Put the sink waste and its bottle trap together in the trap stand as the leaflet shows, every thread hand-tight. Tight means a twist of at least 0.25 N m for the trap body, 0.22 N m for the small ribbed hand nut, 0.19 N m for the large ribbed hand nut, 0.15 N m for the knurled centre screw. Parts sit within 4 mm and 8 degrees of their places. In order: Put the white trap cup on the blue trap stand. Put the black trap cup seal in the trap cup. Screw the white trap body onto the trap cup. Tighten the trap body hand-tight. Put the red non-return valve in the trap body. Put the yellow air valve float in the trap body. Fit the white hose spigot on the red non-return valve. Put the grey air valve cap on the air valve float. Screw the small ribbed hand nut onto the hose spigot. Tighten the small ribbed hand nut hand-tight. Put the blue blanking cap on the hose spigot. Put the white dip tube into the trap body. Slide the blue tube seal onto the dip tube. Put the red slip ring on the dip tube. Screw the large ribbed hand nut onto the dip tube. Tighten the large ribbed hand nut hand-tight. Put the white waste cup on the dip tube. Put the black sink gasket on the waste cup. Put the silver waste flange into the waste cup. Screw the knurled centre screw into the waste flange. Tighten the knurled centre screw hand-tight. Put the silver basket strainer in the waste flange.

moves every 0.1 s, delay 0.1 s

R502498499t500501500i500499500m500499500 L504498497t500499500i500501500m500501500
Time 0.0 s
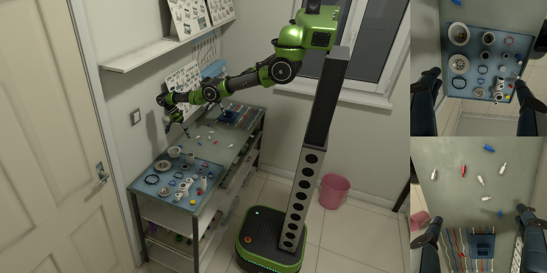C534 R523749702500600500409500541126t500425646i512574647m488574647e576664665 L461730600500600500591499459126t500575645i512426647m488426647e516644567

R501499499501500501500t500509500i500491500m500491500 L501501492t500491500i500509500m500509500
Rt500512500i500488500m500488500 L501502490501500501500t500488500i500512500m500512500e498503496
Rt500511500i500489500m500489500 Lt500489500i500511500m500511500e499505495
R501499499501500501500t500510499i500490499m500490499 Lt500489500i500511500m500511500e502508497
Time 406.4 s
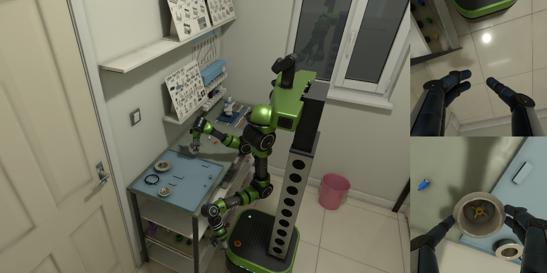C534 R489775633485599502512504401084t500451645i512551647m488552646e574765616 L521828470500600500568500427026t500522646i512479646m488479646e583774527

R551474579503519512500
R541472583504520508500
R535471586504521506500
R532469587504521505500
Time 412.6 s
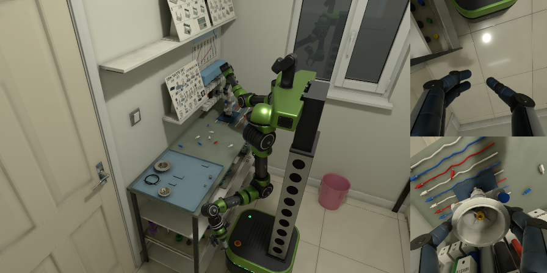C534 R557742775499600498427498432071t500458645i512544647m488547646e580720694 L521827470500600500568499427026t500522646i512479646m488479646e583774527

hold
Rt500515499i500488499m500484500
Rt500507500i500494500m500492500
Rt500499500i500500501m500500501
Rt500499500i500502500m500502500
Rt500498500i500503500m500503500
Rt500497500i500504500m500503500
Rt500490500i500508500m500508500
Rt500485500i500511500m500511500
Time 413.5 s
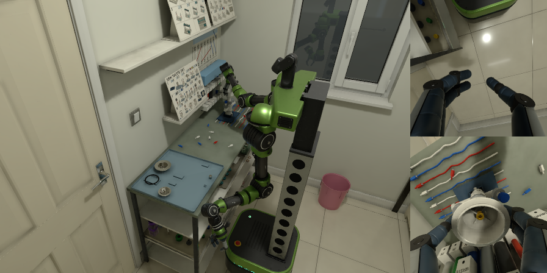C534 R557742775499600498427498432079t500453645i512548647m488551647e580721693 L522827470500600500568500427026t500522646i512479646m488479646e583774527

Ri500508500m500508500
Rt500495501m500502500
Ri500501500m500497500
R500491499
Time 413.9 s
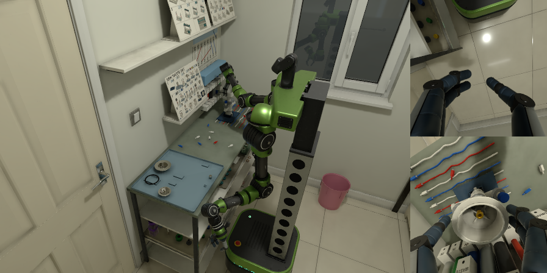C534 R557742775499600498427498432100t500441645i512557647m488559647e580721694 L522827470500600500568500427026t500522646i512479646m488479646e583774527

R500479498t500501500
R500467498501500499500t500501500
R501461498502499499500
R501466498502500499500
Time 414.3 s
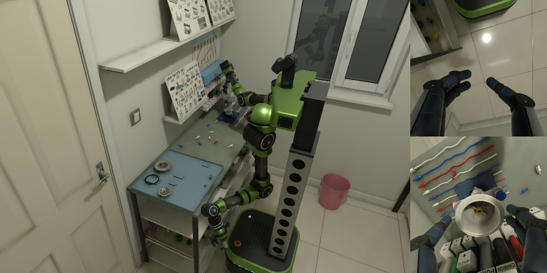C534 R557738775499600498427498432098t500442646i512557647m488557647e579718694 L522827470500600500568500427026t500522646i512479646m488479646e583774527

hold
R500489499
hold
hold
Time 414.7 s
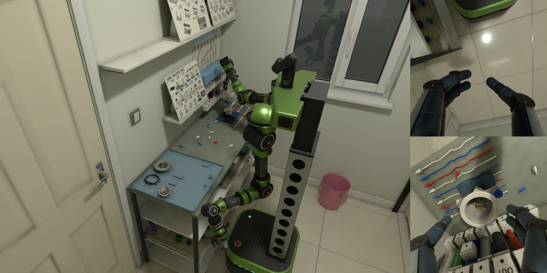C534 R557730775500600500427500432097t500442646i512557647m488557647e578715695 L522827470500600500568500427026t500522646i512479646m488479646e583774527

hold
R500489495504499501500t500497500i500503500m500503500
R498481490508499503500
R491483476516498507500t500498500
R485492462522497510500
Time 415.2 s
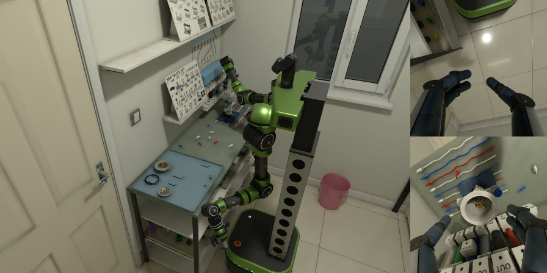C534 R557727775499600503427501431101t500440646i512558647m488558647e578716695 L522827470500600500568499427026t500522646i512479646m488479646e583774527

R479502448525495511500
R473510434522493511500
R468516425517491509500
R465521419511490508500
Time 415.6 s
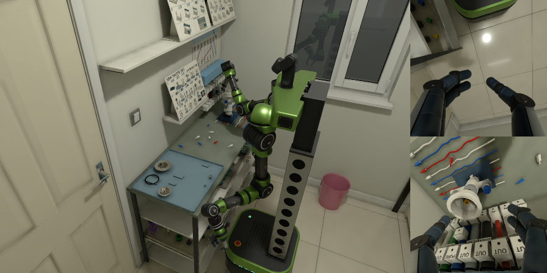C534 R550726762488596526430510430102t500440646i512559647m488559647e577735682 L522827470500600500568499427026t500522646i512479646m488479646e583774527

R464523417507489506500
R463524417505488505500
R463524417504487505500
R463524418502486504500
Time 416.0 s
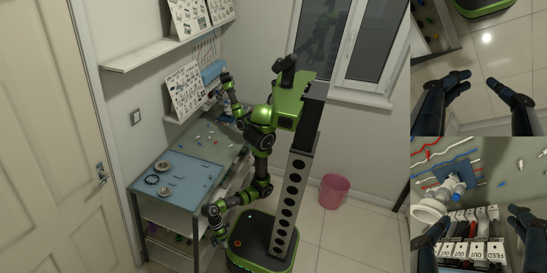C534 R538733737477591535437514423102t500440646i512559647m488559647e576752663 L521827470500600500568499427026t500522646i512479646m488479646e583774527

R463524418500486503500
R463524418499485502500
R462524418498484501500
R462524419498483501500
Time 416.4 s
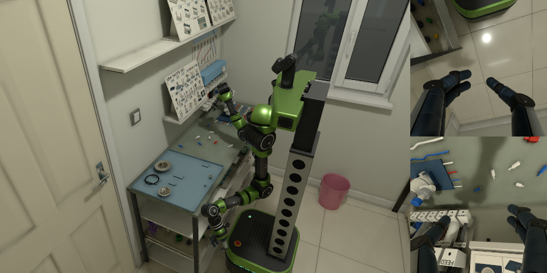C534 R526740711468589533449513415103t500440646i512559647m488559647e578761646 L521828470500600500568499427026t500522646i512479646m488479646e583774527

R463524419498483501500
R463524419498483501500
R463524419498482500500
R463524419497482498500
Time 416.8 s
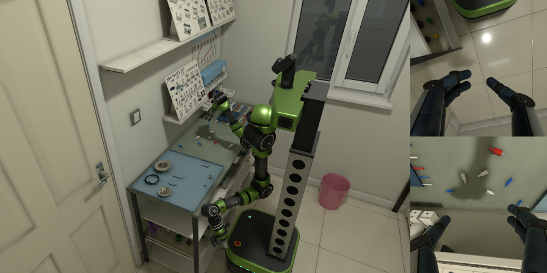C534 R514748686462589526465512407103t500440646i512559647m488559647e580766633 L521828470500600500568499427026t500522646i512479646m488479646e583774527

R463524420496482497500
R462523420496482496500
R462523420496483496500
R462523419496483495500
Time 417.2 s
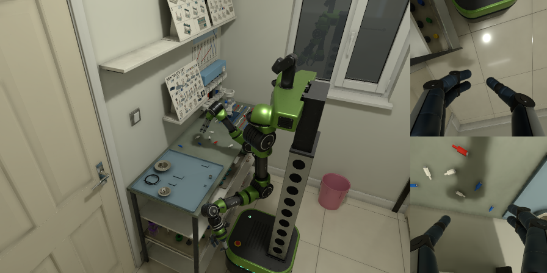C534 R501756660461591516483510402103t500440646i512559647m488559647e581767623 L521828470500600500568500427026t500522646i512479646m488479646e583774527

R462523419496483494500
R462523419497484492500
R464525424497485489500
R470531439497488483500
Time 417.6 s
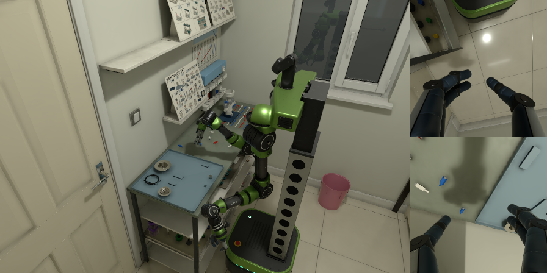C534 R489763635465594506502507400103t500440646i512559647m488559647e576766616 L521828470500600500568500427026t500522646i512479646m488479646e583774527

R478533458498492477500
R487525477498496474500
R494514489499498477500
R499505496499499484500
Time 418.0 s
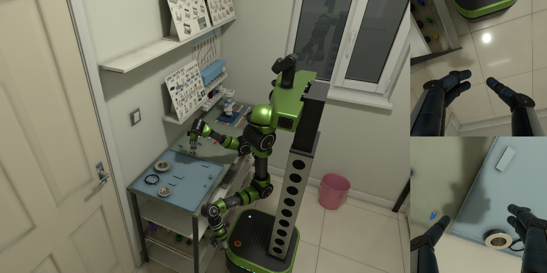C534 R481773619486599501513503401103t500440646i512559647m488559647e566760610 L521828470500600500568500427026t500522646i512479646m488479646e583774527

hold
hold
hold
hold
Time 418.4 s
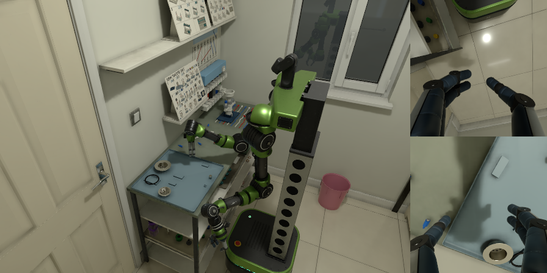C534 R480775618500600500514500401103t500440646i512559647m488559647e561756610 L521828470500600500568500427026t500522646i512479646m488479646e583774527

hold
hold
R501500501
R501500502
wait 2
R502500501
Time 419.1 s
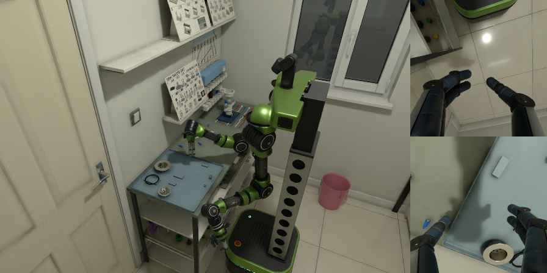C534 R480775618500600500514500401103t500440646i512559647m488559647e560755610 L521828470500600500568500427026t500522646i512479646m488479646e583774527

hold
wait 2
B500501500
B500507500
B500518500
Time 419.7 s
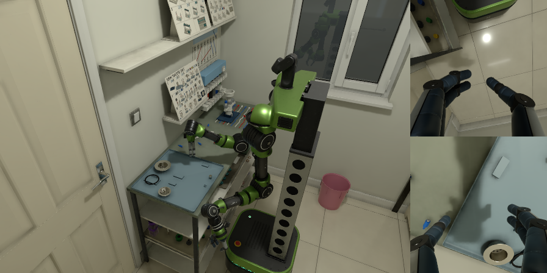C534 R480775618500600500514500401103t500440646i512559647m488559647e561756610 L521828470500600500568500427026t500522646i512479646m488479646e583774527

B500529500
B500539500
B500548500
B500555500
